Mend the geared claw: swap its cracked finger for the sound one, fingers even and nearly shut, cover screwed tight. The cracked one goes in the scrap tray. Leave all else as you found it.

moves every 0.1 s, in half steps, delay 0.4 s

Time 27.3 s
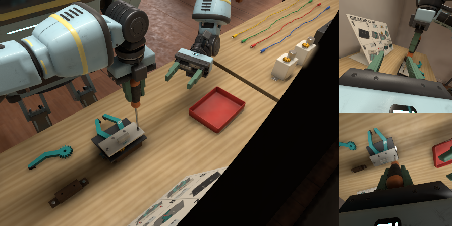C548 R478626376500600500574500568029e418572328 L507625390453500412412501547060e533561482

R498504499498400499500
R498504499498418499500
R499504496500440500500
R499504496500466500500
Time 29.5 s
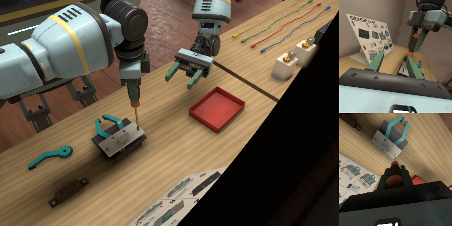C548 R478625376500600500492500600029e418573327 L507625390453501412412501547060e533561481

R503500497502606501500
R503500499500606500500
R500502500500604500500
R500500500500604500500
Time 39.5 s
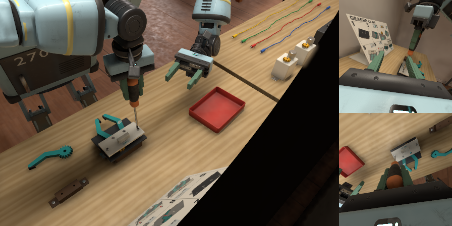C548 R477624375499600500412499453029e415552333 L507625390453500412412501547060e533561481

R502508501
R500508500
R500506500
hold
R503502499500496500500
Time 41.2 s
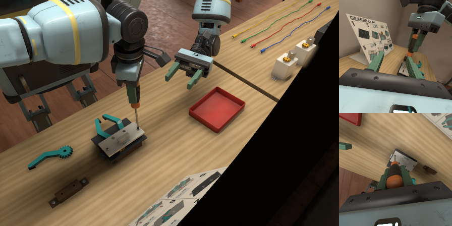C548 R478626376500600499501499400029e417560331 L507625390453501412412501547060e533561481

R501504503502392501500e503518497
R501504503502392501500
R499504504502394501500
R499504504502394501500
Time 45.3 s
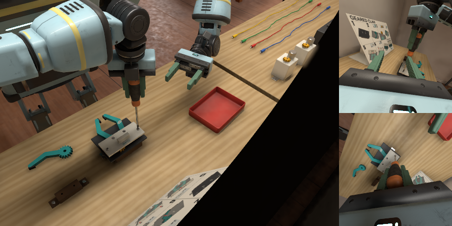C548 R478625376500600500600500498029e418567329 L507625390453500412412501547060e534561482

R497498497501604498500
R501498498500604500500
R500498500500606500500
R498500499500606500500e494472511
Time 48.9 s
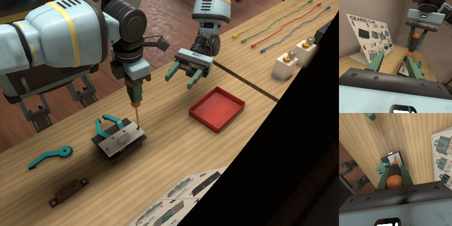C548 R478625375502600500556499417029e416562329 L507625390453501412412501547060e533561481

R500510500497392503500
R500510500497392503500
R498510499497394501500
R499510497499394502500
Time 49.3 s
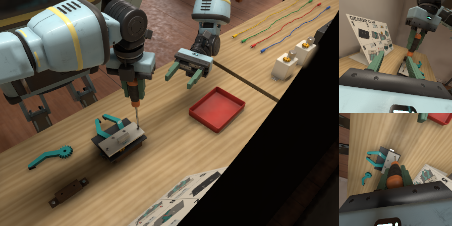C548 R478625376502600501600498491029e417567328 L507625390453500412412501547060e533561481

R499510497499392502500e501512498
R495510496498392499500
R497510497498392499500
R499510497497394501500
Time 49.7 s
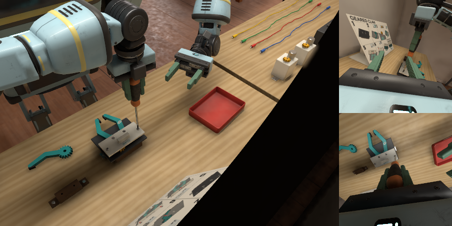C548 R478625377501600500583499556029e418570328 L507625390453500412412501547060e533561481

R501510496497396501500
R499510496498416499500
R499510496498438499500
R499510496498466499500
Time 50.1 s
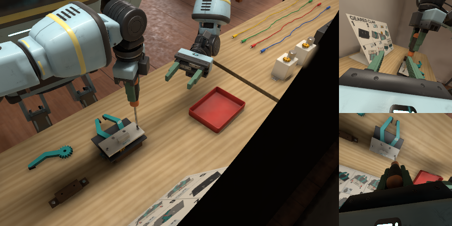C548 R477625376500600501508499600029e417572327 L507625390453501412412501547060e533561481

hold
R501510498498498499500
hold
hold
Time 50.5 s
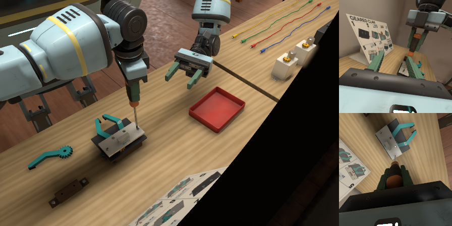C548 R477625376500600501455499589029e418574327 L507625390453501412412501547060e533561482

R499508496
R499504496
R499498497
R499494497
R498492499
R500496500500504500500
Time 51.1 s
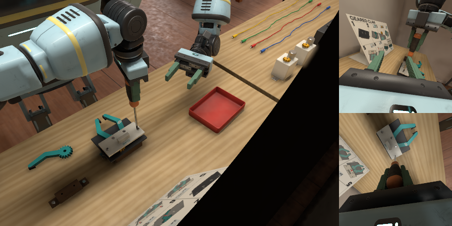C548 R477625376500600501453499588029e418575327 L507625390453500412412501547060e533561481

R500500500500522500500
R502500501500544500500
R502500501500572500500e499486502
R502500501500594500500
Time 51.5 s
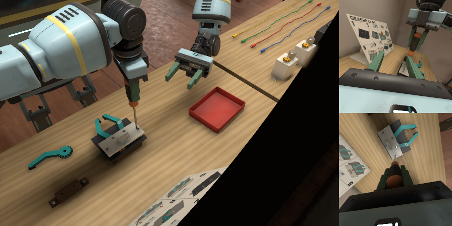C548 R476624375500600500453500588029e417574326 L507625390453500412412501547060e533561481

R499500502500604500500
R499498502501604498500
R502500501500604500500
R503500499500606500500
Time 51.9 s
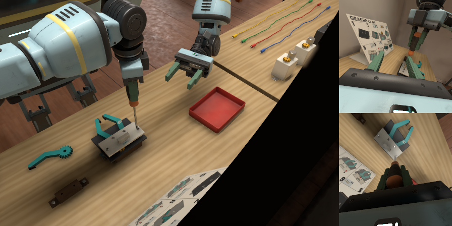C548 R477624376500600500483500599029e417572327 L507625390453501412412501547060e533561481

R502500501500606500500
R500500500501606498500e496480501
R501500498501606498500
R503500499500604500500
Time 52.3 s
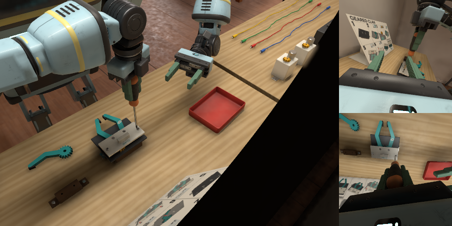C548 R477624376500600500557500582029e417570327 L507625390453501412412501547060e533561481

R501502496502606501500
R503496497500604500500
R501498498500606500500e496476505
R500500500500606500500
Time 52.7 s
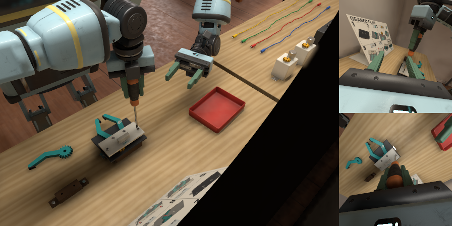C548 R477624376501600500598499518029e417566328 L507624390453500412412501547060e533561482

R501500498500606500500
R499502497500606500500
R497500501498604499500
R497498503498604499500e496470511
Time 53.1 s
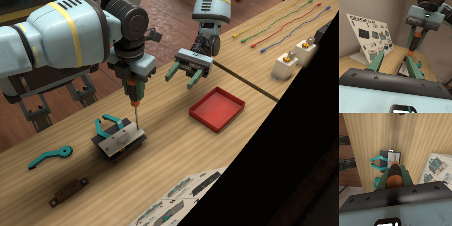C548 R478624375500600500582500443029e417563329 L507625390453500412412501547060e533561482

R498498499500606500500
R496498499501606498500
R498500499500606500500
R498498499500602500500e496470518
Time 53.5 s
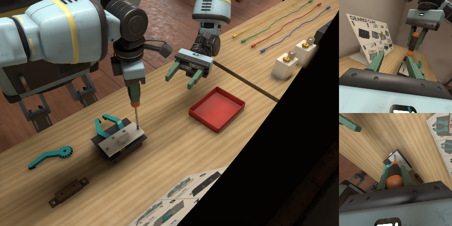C548 R478624375500600499518499402029e416559330 L507625390453501412412501547060e533561482

R499498502500584500500
R499500502500560500500
R500500500500532500500
R501500498500512500500
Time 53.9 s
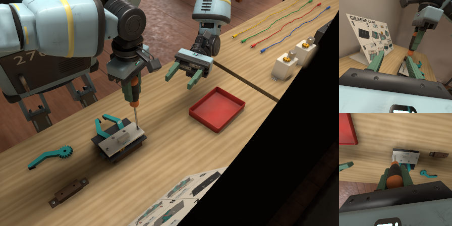C548 R477624375500600499452499412029e415553332 L507625390453500412412501547060e533561482

hold
hold
R501500503
R501502503
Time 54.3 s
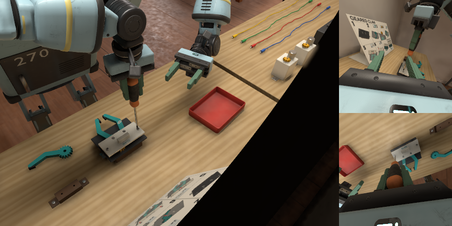C548 R477624375500600499412499452029e414549335 L507625390453500412412501547060e533561482

R502504501
R502506501
R502506501
R500506500
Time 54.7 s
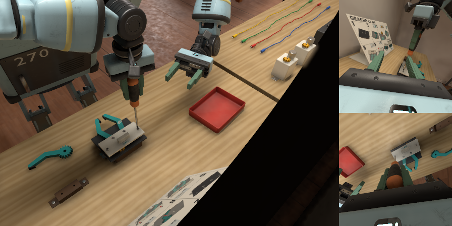C548 R477624375500600499412499453029e415549335 L507625390453500412412501547060e533561482

R500506500
R501508498500496500500
R501506498500482500500
R500504500498462499500
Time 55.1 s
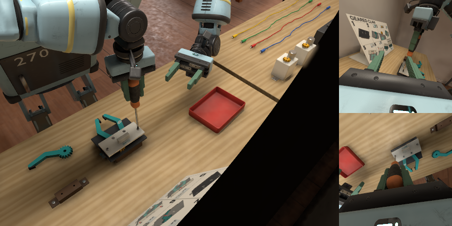C548 R477625375500600499412499453029e415550335 L507625390453501412412501547060e533561482

R501504498498438499500
R501504496500418500500
R501504496500410500500
R501504496500410500500
R501504496500408500500
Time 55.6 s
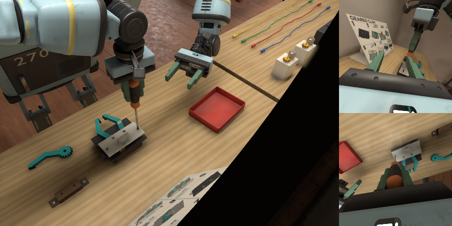C548 R477626376499600500419499441029e415551334 L507625390453501412412501547060e533561482

R500504500498408499500e501516492
R500504500498408499500
R503504499500408500500
R501504498500408500500
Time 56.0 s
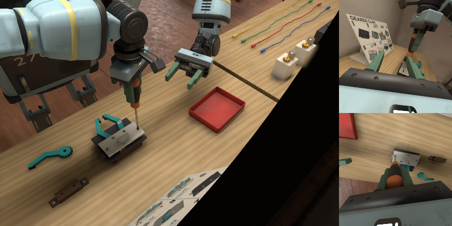C548 R478626375499600500469500405029e416556332 L507625390453501412412501547060e533561482

R501504498500410500500
R503504499500408500500
R501504498500412500500e503514497
R503504499500428500500
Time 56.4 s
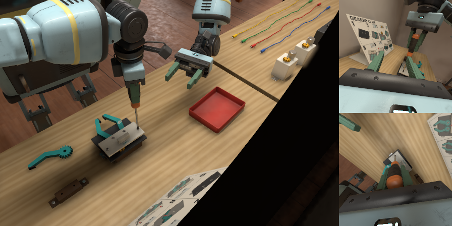C548 R478626375500600499536499407029e416560330 L507625390453500412412501547060e533561482

R501504498500448500500
R499504502498470499500
R499504502
hold
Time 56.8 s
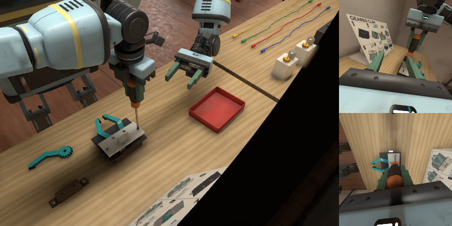C548 R478626376500600500586500448029e417564329 L507625390453500412412501547060e533561482

hold
R501504498500482500500
R501504498500460500500
R501504498500436500500
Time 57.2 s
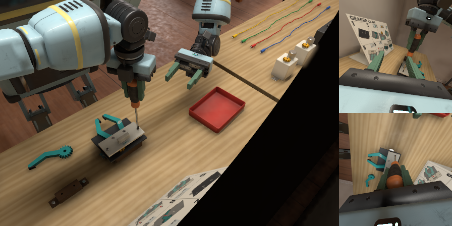C548 R478626376501600500596499471029e417565329 L507625390453501412412501547060e533561482

R501504498500420500500
R501504498500410500500
R501502498500410500500
R499502497500410500500
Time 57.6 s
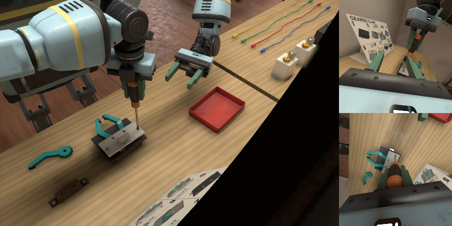C548 R478626376501600500599499485029e417566329 L507625390453500412412501547060e533561482

R497502501498408499500
R497502501498408499500
R499502502497408501500e504506501
R500502500499408502500
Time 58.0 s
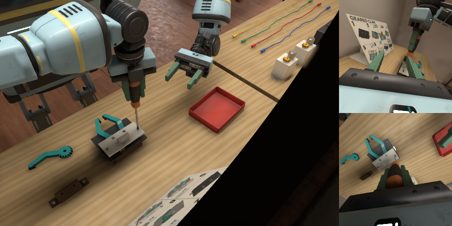C548 R478626376501600501592499538029e417569328 L507625390453500412412501547060e533561482

R500502500499410502500
R497502497500410500500
R497502497500412500500e499504497
R496504499498428499500
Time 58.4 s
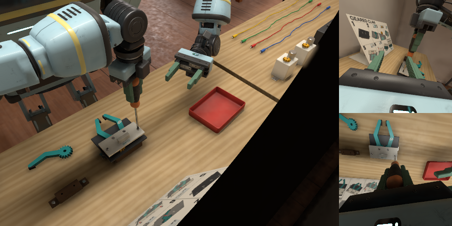C548 R478626376501600501549499587029e417571327 L507625390453500412412501547060e533561482

R500504500497448501500
R500504500497472501500
hold
R498504499
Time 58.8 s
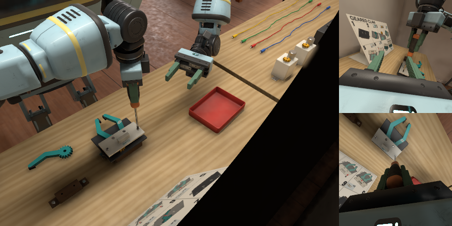C548 R477626376500600501483499599029e417573327 L507625390453500412412501547060e533561481

hold
hold
R499500497
R501496498
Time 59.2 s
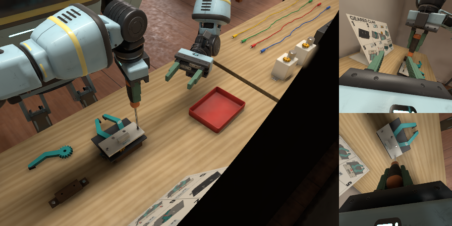C548 R477626376500600501453500588029e418574327 L507625390453500412412501547060e533561481

R501490498
R498488499
R498492499
hold
hold
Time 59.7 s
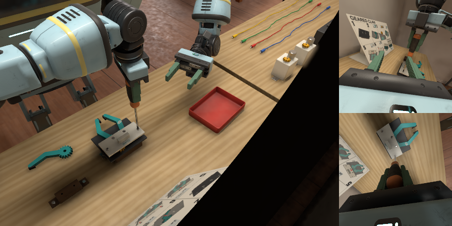C548 R477626376500600501453500588029e417574327 L507625390453500412412501547060e533561481

hold
R502498501500522500500
R502498501500546500500
R502498501500572500500
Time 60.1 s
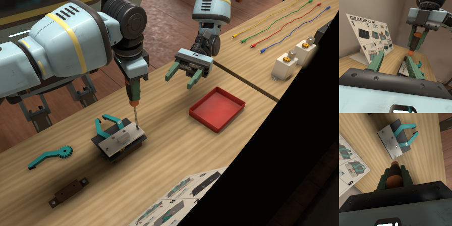C548 R477624376500600500453500588029e418573327 L507625390453500412412501547060e533561481

R503500499500594500500
R503500499500604500500
R502500501500604500500
R500500500501604498500e497482501
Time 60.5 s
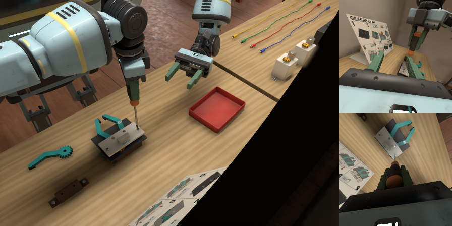C548 R477624376500600500468500595029e418572327 L507625390453500412412501547060e533561481

R500500500501606498500
R503498499500606500500
R501500496502606501500
R501498498500604500500
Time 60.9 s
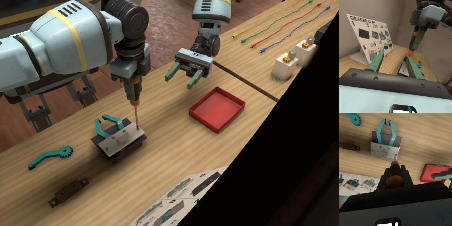C548 R478624376500600500540500592029e418570328 L507625390453501412412501547060e533561481

R499498497500606500500e497476503
R500498500500606500500
R498500499501604498500
R498504499500604500500
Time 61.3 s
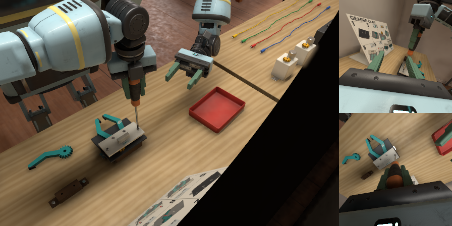C548 R478624376500600500593500537029e417567328 L507625390453500412412501547060e533561482

R499498497500606500500
R500498500500606500500e497474510
R498498499500606500500
R497498501500606500500
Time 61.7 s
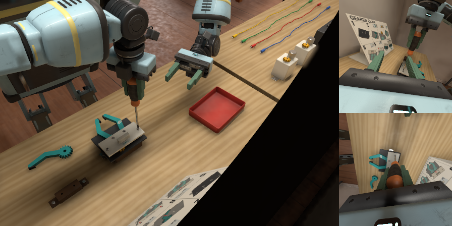C548 R478624375500600500588500452029e416563329 L507625390453501412412501547060e534561482

R499498502498606499500
R498502499500606500500
R499500502500606500500e495470515
R499500502500606500500
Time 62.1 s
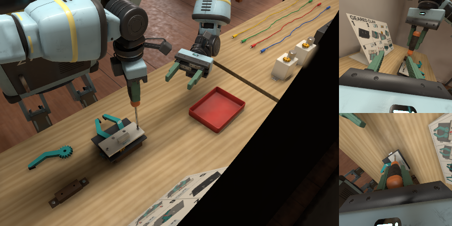C548 R478624375500600500528500404029e416558330 L507625390453500412412501547060e533561482

R497500501500602500500
R498498499500584500500
R500498500500560500500
R500498500500532500500
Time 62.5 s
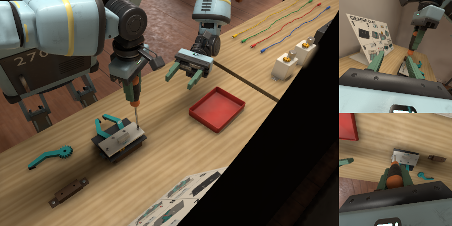C548 R478624375500600499451499413029e415553333 L507625390453501412412501547060e533561482

R500500500
R500500500500502500500
hold
hold
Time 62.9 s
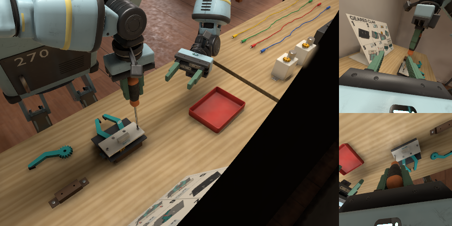C548 R477624375500600500413500451029e414548336 L507625390453501412412501547060e533561482

R500502500
R500504500
R499506502
R499506502
R500506500
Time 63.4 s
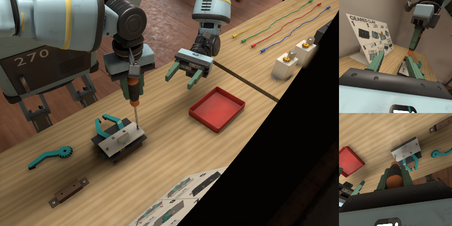C548 R477624375500600500412500453029e414548336 L507625390453501412412501547060e533561482

R500508500
R500506500
R500506500498496499500
R500506500498478499500
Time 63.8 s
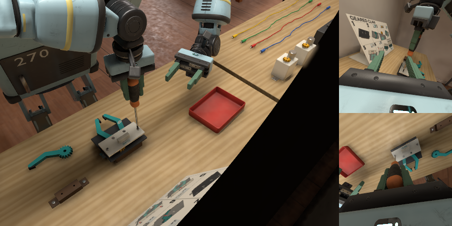C548 R477625375500600500412500453029e415548336 L507625390453500412412501547060e533561482

R501506498500456500500
R501506498500428500500
R501506496500406500500
R501506496500396500500e504524489
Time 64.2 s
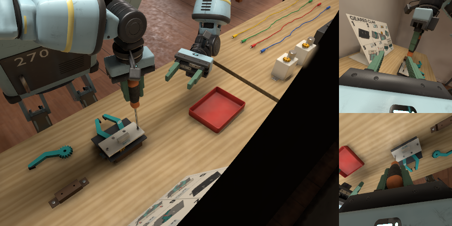C548 R477626375500600500412500453029e415549336 L507625390453500412412501547060e533561482

R503506497500392500500
R503506499498392499500
R502504501498392499500
R503506499500394500500
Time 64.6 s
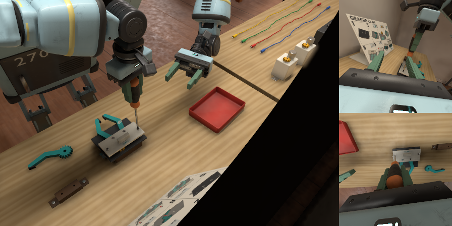C548 R477626375500600500445500416029e415553333 L507625390453501412412501547060e533561482

R503506499500394500500
R503506499500394500500e502520492
R502506501500392500500
R502506501500392500500
